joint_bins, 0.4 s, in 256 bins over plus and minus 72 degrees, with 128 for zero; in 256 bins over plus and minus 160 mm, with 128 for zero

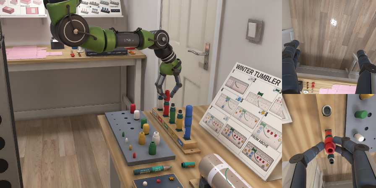R joints -11 5 82 -11 -51 -161, 547 -144 116, -5 2 -100, -100 7 5, 17, tips 0 -17 145, 12 17 146, -12 16 146. L joints 65 32 64 -38 -110 -74, 253 741 238, 0 0 -100, -100 0 0, 126, tips 0 75 145, 12 -74 147, -12 -74 147. Torso joints 841. Base. Camera 22 -1178 519, 34 88 -33, 93 -36 2

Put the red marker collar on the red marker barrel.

128 128 127 128 129 128 2 128 129 127 128 127 128 128 127 128 128 128 128 128 128 128 255 128 128 128 128 128 128 128 128 128 128 128 128 128
